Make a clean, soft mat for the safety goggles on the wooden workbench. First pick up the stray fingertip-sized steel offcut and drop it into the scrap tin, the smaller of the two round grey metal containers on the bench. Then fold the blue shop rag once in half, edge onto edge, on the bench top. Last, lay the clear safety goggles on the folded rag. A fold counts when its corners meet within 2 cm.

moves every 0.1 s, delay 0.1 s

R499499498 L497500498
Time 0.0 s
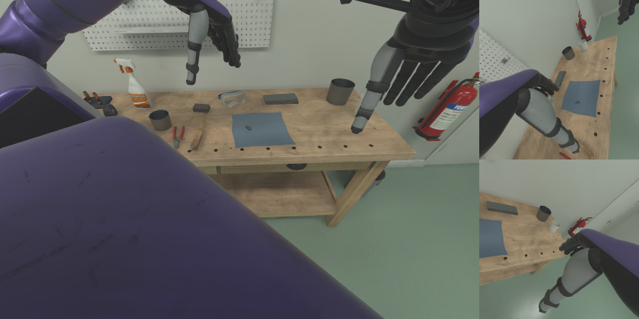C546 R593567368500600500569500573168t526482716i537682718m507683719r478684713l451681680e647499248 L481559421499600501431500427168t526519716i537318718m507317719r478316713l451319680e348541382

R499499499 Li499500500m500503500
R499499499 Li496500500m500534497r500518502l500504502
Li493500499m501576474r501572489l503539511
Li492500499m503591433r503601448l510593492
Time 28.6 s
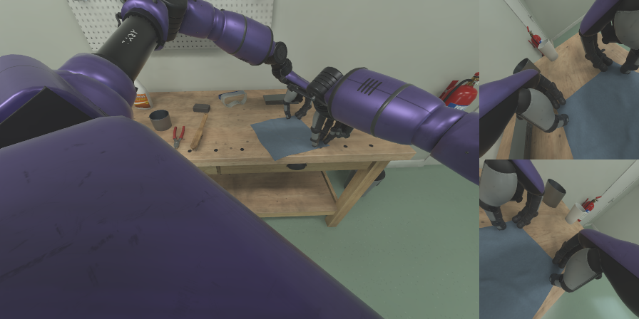C546 R594639420498600500584502554031t526553717i541610719m511611719r483571615l462569604e610551285 L575639473498600499402497478031t527447717i541391719m511390719r483430616l463432604e446516411

Rt500505500i500495500m500495500 Lt500495500i500505500m500505500
Rt500505500i499500500m500495500 Lt500495500i500505500m500505500
Rt500504500i500502500m500495500 Li500504500m500505500
Rt500504500m500495500 Lt499496500i500504500m500505500
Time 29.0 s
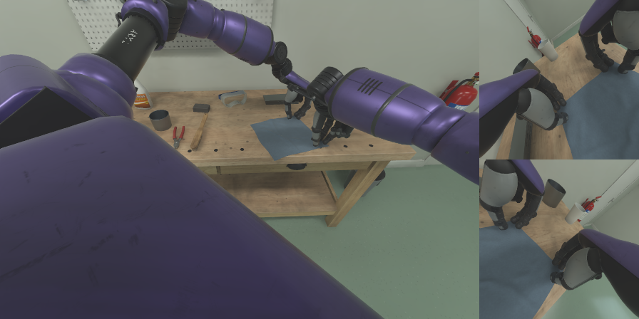C546 R594639420498600500584502554020t526559718i541606719m511604719r483571615l462569604e610551285 L576639473498600499402497478018t527441718i541397719m511397719r483430616l463432604e446516411

Rt500505500m500495500 Lt499495500i500504500m500505500
Ri500502501m500496500 Lt500495500i500504500m500504500
R498506498t500505500m500495500 L497505499t500495500i500504500m500505500
Rt500505500m500495500 L497506499t500495500i500503501m500504501
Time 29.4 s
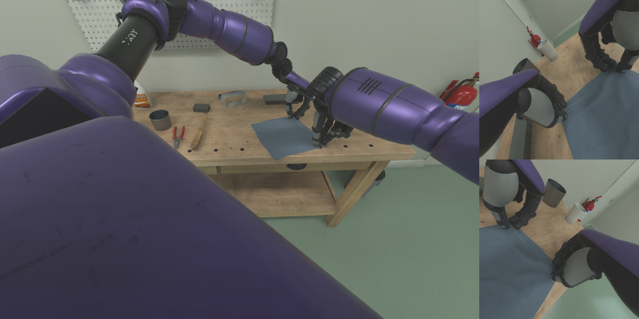C546 R594639420497600500584502554012t527564718i541607719m511599719r483571615l462569604e609551285 L576639473497600499402497478006t526435718i541403719m511403719r483430616l463432604e446516411

Rt500505500m500495500 Lt500495500i500503501m500504501
Rt500505500m500495500 Lt500494500i500504500m500505500
Rt500505500m500500499 Lt500495500i501505500m500506500
Rt500505500m500501500 Lt500494500i501505500
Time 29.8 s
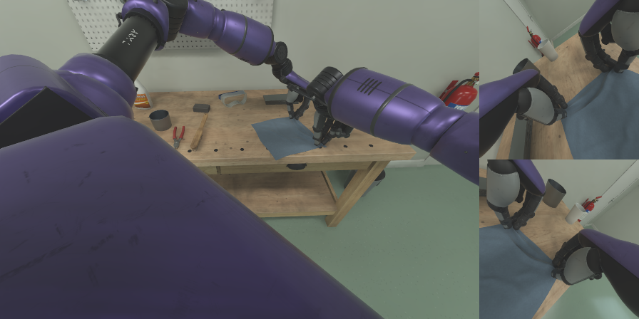C546 R594639420498600500584502554004t527570718i541606719m511594719r483571615l462569604e609551285 L576639473497600499402497478000t527430718i541408719m511409719r483430616l463432604e447516411

R499505498t499505500 Lt500497499i500501500m500502499
Rt500504498i500499500m500498499 Lt500486496i498505498m499507497r500499497l500500498
R499506498t501513495i500494499m499493497r500500496l501500497 Lt501476492i497510496m499511495r500500495l501500495
Rt502521491i499490497m499489495r500500495l501501495 Lt502470489i497513495m498514493r500500495l501499495
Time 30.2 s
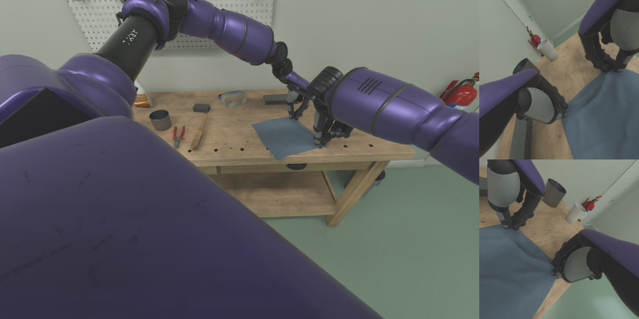C546 R594639420497600500584503554001t527574718i541606719m511595719r483571615l462569604e609551285 L576639473497600499402497478000t527430719i542410720m511410720r483429614l463432603e447516411

Rt502524491i498490497m499487495r500500495 Lr500500495l501499496
Rt501521492i499494498m499488495r500500495l501501496 Lr500499495l501499496
R499505498r500501495l501501496 L497506499r500499495l501499496
Rr500501495l501501496 Lr499499495l500499496
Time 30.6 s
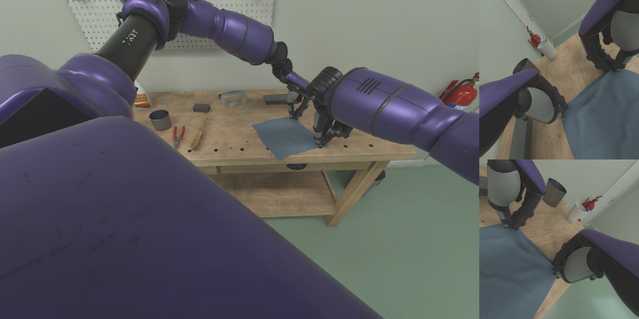C546 R594639420497600499584503554000t528577716i541600717m511595719r483571608l463570598e609551285 L576639473497600499402497478000t527429719i542410720m510411719r483429607l463430596e447516411

R499506498r500501495l501501496 Lr499499495l500499496
Rr499501495l500501496 Lr499499495l500499496
Rr499501495l500501496 L497507499r500499496l500499497
Rr499502496l500501496 Lr500498497l500498498
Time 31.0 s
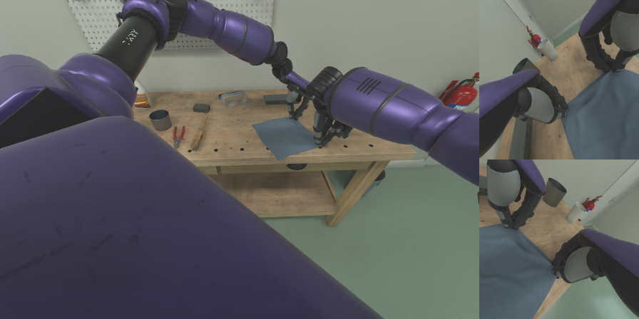C546 R594639420497600499584503554000t528577716i541600717m511594718r483572602l462572592e609551286 L576639473497600499403497478000t527429719i542410720m510411719r483429601l462429591e447516411

Rl500501497 Ll500498498
Rr500503498 Lr499497498
hold
Lr499498499
R499504498 L497505499
R497497497 L496498498
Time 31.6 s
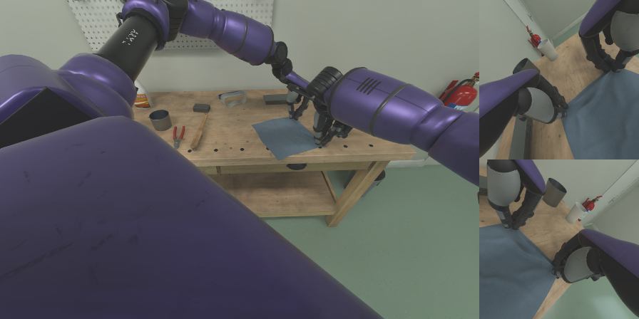C546 R594639420497600499584503554000t528577716i541600717m511595718r483575598l461573589e609551286 L576639473497600499403497478000t527429719i542410720m510411719r482425598l461426589e447516411

R496487497 L495488497
R495476498 L494476496
R494468497 L495467496
R494471497 L495469496e512495498
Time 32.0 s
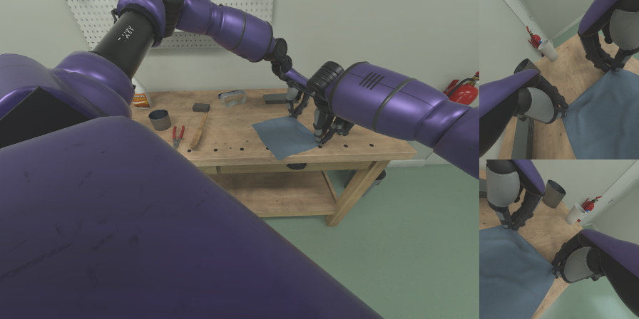C546 R593634419497600499584503554000t528578716i541600717m510594719r483575598l461573589e609548285 L574635472497600499402497478000t527428718i542410720m510411719r482425598l461426589e444512410

R495478499 L496478497
R498490499 L498489498
hold
R499499499
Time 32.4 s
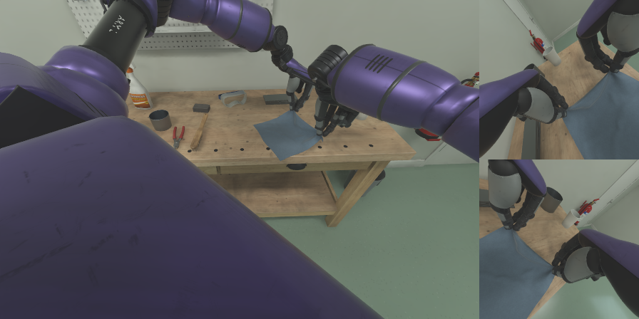C546 R591625419497600498584503554000t528578716i541600717m510594719r483575598l461573589e608543285 L573625471497600499402497478000t527428718i542410720m510411719r482425598l461426589e442506408

R499499499 L499499499
hold
hold
L499498499
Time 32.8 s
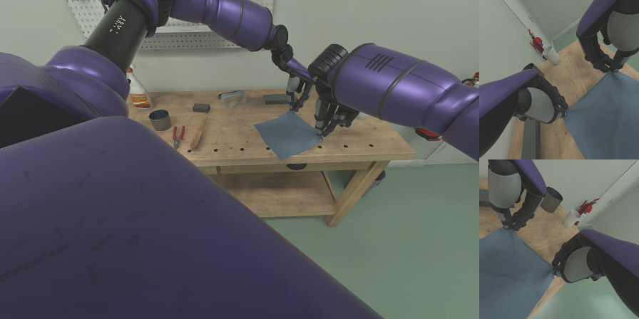C546 R591625419497600498584504554000t528578716i541600717m510594719r483575598l461573589e608543285 L573625471496600499402496478000t527428718i542410720m510411719r482425598l461426589e442507408

R498499498
hold
hold
hold
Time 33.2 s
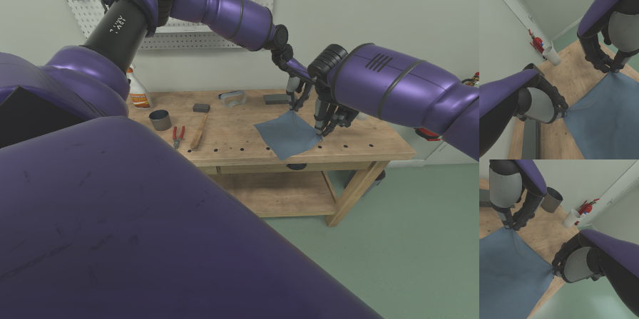C546 R591625419497600498584503554000t528578716i541600717m510594719r483575598l461573589e608543285 L573625471496600499402496478000t527428718i542410720m510411719r482425598l461426589e442507409

hold
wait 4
R503489501501499498500 L501487501501499499500
R507478503502498497500 L504475503501498497500
R511466505502497497500 L505463503501497496500
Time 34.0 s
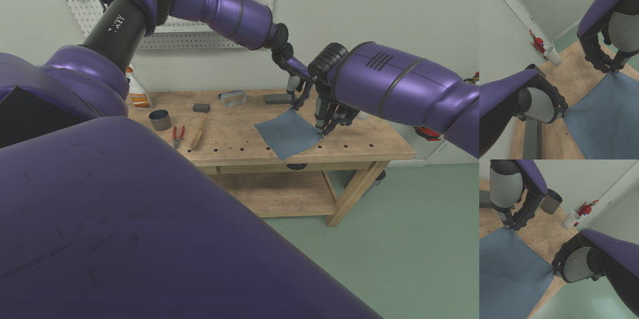C546 R592622419499600499584501555000t528578716i541600717m510594719r483575598l461573589e608542285 L573622471498600499403498477000t527428718i542410720m510411719r482425598l461426589e442506408

R513462506503497496500 L506460503502497495500e504506502
R515460507503497496500 L507459505502496495500e503506502
R513461507503496496500 L506460506501496495500e508503501
R514460508504496496500 L508457506502497494500e510498499
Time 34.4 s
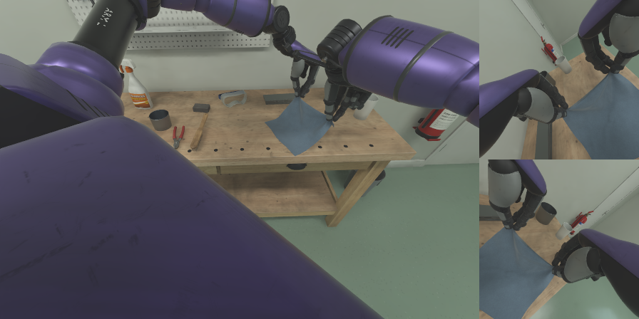C546 R598606423505600503581495559000t528578716i541600717m510594719r483575598l461573589e610534284 L577606474505600502404505472000t527428718i542410720m510411719r482425598l461426589e437502407

R513460507504497496500 L507458504502497495500
R514460507505497495500 L507458504502496495500
R514460507505496495500 L506459505502496495500
R514461506504496496500 L505460504502496495500
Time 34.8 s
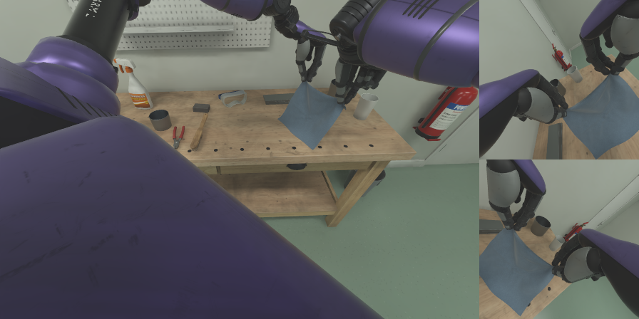C546 R605589428511599508577486563000t528578716i541600717m510594719r483575598l461573589e611525282 L581587477513599505407514467000t527428718i542410720m510411719r482425598l461426589e434495404

R513462506504497496500 L503464502502497495500
R505472502505497496500e502502500 L497476498502498496500
R496486497504498497500e505506498 L492491496502498497500
R490504494503499498500 L488505493
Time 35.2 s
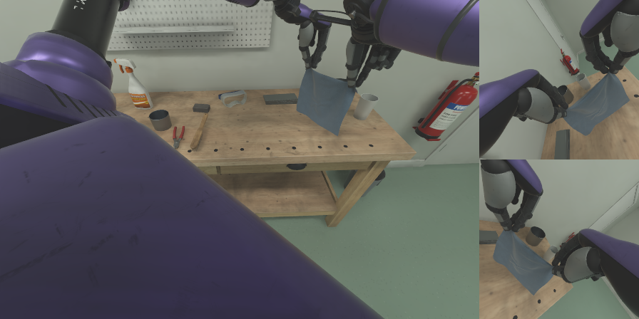C546 R610575430516598513572479566000t528578716i541601717m510594719r483575598l461573589e612518280 L582575478519598508409521463000t527428718i542410720m510411719r482425598l461426589e431490402

R487513492 L486512491
R485517491 L485515491
R485517491499500501500 L485515490
R483518490 L484517490499500501500e506508505
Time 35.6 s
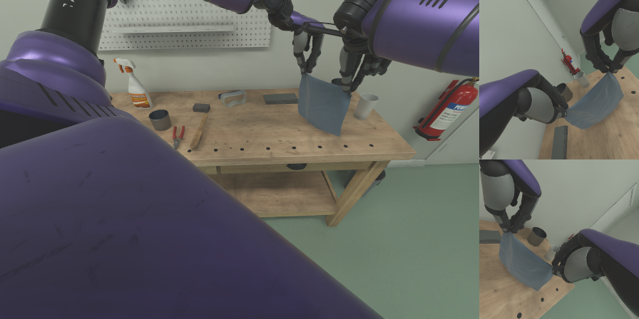C546 R605580427518597516572476565000t528578716i541601717m510594719r483575598l461573589e616519278 L577580475521597509410523463000t527428718i542410720m510411719r482425598l461426589e424489400

R482519489498500502500 L483518490499500502500e507508505
R481520489497500502500 L483519489498500503500
R482521489497500502500 L482520489498500504500
R481521489497500503500 L482520489
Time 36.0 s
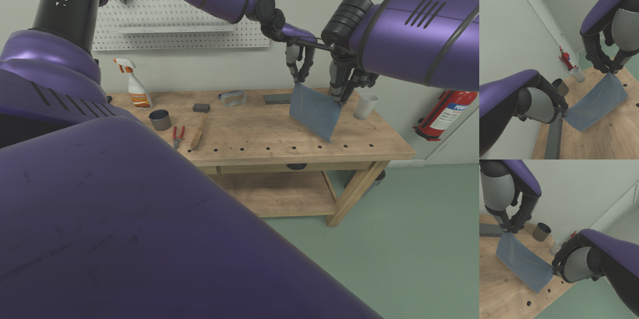C546 R597588423516598515572479566000t528578716i541601717m510594719r483575598l461573589e617522279 L570589471519598508410521462000t527428718i542410720m510411719r482425598l461426589e419488399

R481521488497500503500 L482520489499501504500
R481521488497500502500 L482520488498501504500
R481521489497500502500 L482519489498500503500
R482521489497500502500 L481520489499500503500
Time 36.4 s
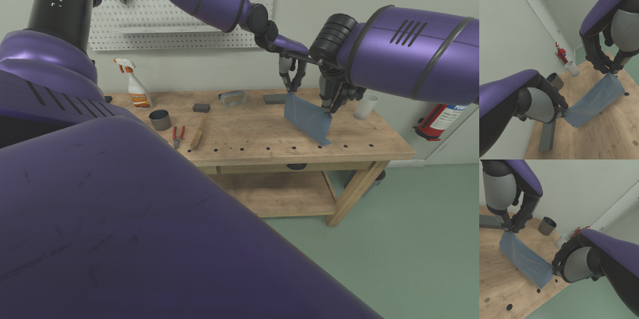C546 R589598419513598512573482566000t528578716i541601717m510594719r483575598l461573589e617526279 L562598466515599507409517462000t527428718i542410720m510411719r482425598l461426589e415488399

R481521489497499502500 L482520488499500503500
R481520489497499502500e495521506 L483520489499500504500e512507506
R482520489497500502500 L484519489498500504500e512508507
R485518490498500502500 L485517490e511510508
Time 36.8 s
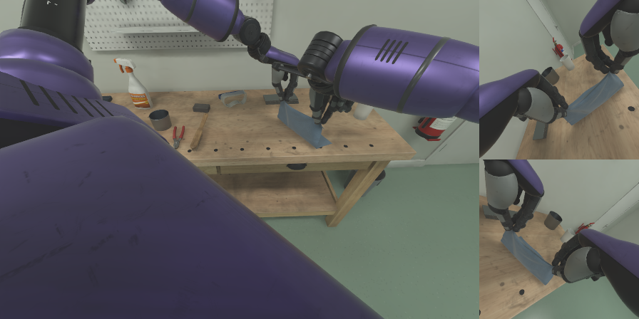C546 R581607414510599509573487567000t529578716i541601717m510594719r483575598l461573589e616530281 L554607462513599506409514462000t527428718i542410720m510411719r482425598l461426589e412487398

R488514492499500502500e497523504 L487514492499500503500e511511508
R492507495e497521504 L492507494e512512509
Le513511509
R500499499499500500500
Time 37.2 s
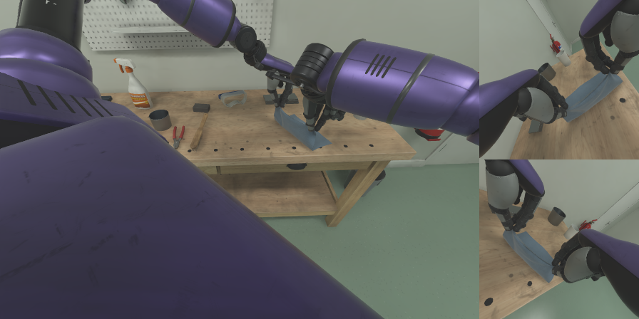C546 R577613412508599508573488567000t529578716i541601717m510594719r483575598l461573589e616536282 L550613459510599505408511462000t527428718i542410720m510411719r482425598l461426589e411486397

hold
hold
hold
R500498499 L500499499
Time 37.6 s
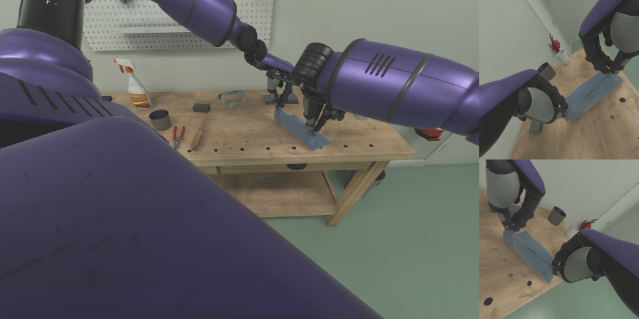C546 R577613412508599507573489567000t529578716i541601717m510594719r483575598l461573589e615536282 L550613460509599504408510462000t527428718i542410720m510411719r482425598l461426589e412486397

L500500498
hold
L499499498
R499499499
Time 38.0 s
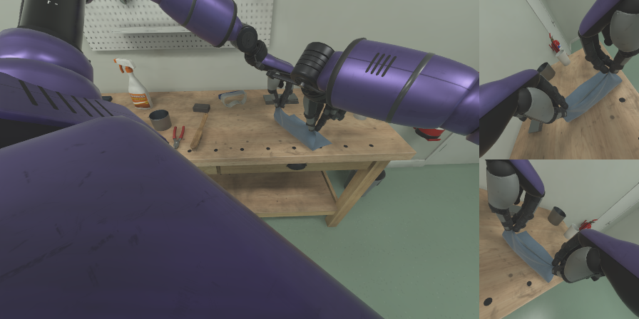C546 R577613412508599507573489567000t529578716i541601717m510594719r483575598l461573589e615536282 L550613460509599504408510462000t527428718i542410720m510411719r482425598l461426589e412486397

hold
hold
hold
hold
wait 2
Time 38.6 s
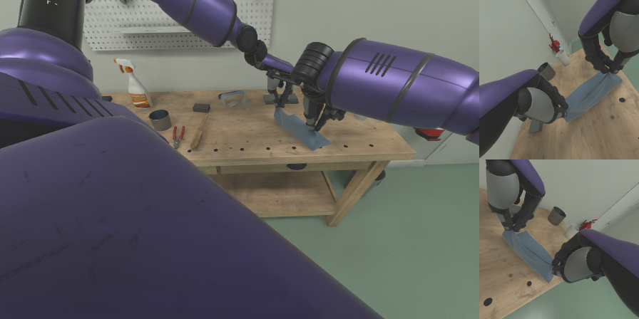C546 R577613412508599507573489567000t529578716i541601717m510594719r483575598l461573589e615536282 L550613460509599504408510462000t527428718i542410720m510411719r482425598l461426589e412486397

hold
hold
hold
hold
hold
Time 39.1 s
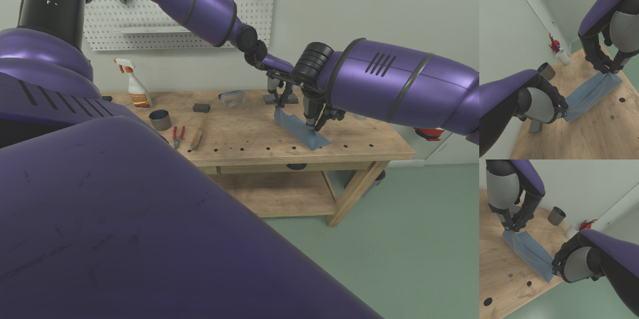C546 R577613412508599507573489567000t529578716i541601717m510594719r483575598l461573589e615536282 L550613460509599504408510462000t527428718i542410720m510411719r482425598l461426589e412486397

hold
hold
hold
hold
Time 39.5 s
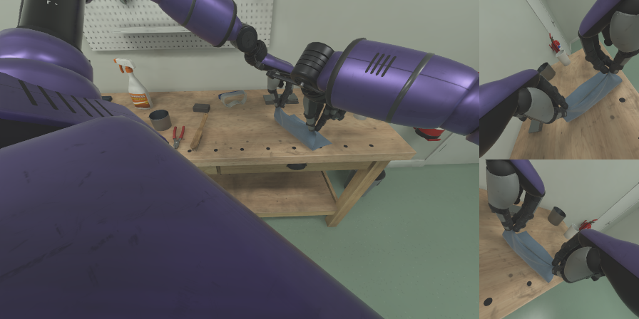C546 R577613412508599507573489567000t529578716i541601717m510594719r483575598l461573589e615536282 L550613460509599504408510462000t527428718i542410720m510411719r482425598l461426589e412486397

hold
hold
hold
hold
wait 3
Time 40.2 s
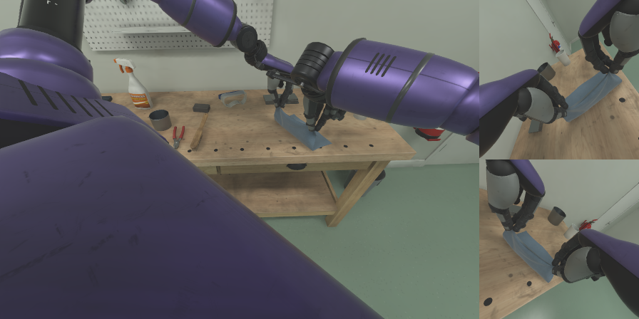C546 R577613412508599507573489567000t529578716i541601717m510594719r483575598l461573589e615536282 L550613460509599504408510462000t527428718i542410720m510411719r482425598l461426589e412486397

hold
hold
hold
hold
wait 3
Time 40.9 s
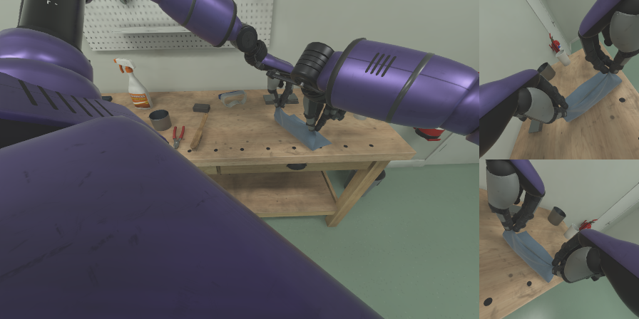C546 R577613412508599507573489567000t529578716i541601717m510594719r483575598l461573589e615536282 L550613460509599504408510462000t527428718i542410720m510411719r482425598l461426589e412486397

hold
hold
hold
hold
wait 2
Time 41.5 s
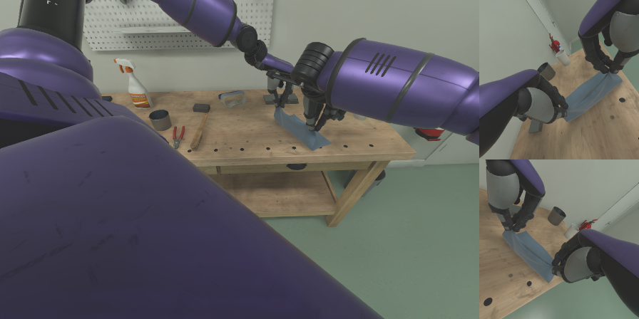C546 R577613412508599507573489567000t529578716i541601717m510594719r483575598l461573589e615536282 L550613460509599504408510462000t527428718i542410720m510411719r482425598l461426589e412486397

hold
hold
hold
hold
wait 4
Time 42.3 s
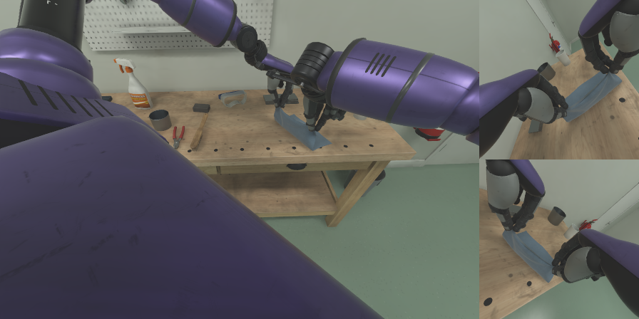C546 R577613412508599507573489567000t529578716i541601717m510594719r483575598l461573589e615536282 L550613460509599504408510462000t527428718i542410720m510411719r482425598l461426589e412486397

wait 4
R501500500 L501499500
R507503503502501498500 L507502504501500498500
R515507506503502497500 L515506508502500497500
R520512508504502496500e502526501 L520510511503500496500
